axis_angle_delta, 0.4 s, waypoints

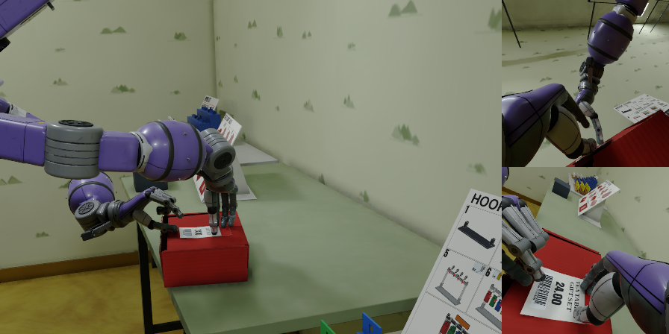R 608 -167 895, -5 4 -100, 44 90 1, 30, tips 15 24 125, 21 70 125, 4 69 125, -12 71 122. L 518 -150 912, 76 -50 -41, -34 22 -91, 11, tips 15 -27 124, 16 -62 126, 7 -44 74, -10 -40 66. Base. Camera 329 -1431 1305, 27 94 -21, 96 -28 -3

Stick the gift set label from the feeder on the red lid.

right position: 0.0 -0.2 -0.8; rotation: -0.55 0.83 -0.08 0.9; gripper: 3.5; thumb: 0.0 -0.1 -0.1; index: 0.0 -0.1 0.0; middle: -0.1 0.9 0.3; ring: 0.0 0.1 0.0
left position: -0.4 0.1 -0.1; rotation: -0.77 -0.64 -0.02 0.1; gripper: 0.6; thumb: 0.1 -0.4 0.1; index: -0.1 0.0 0.0; middle: 0.0 0.0 0.0; ring: 0.0 0.0 0.0
base: 0.0 0.0 0.0
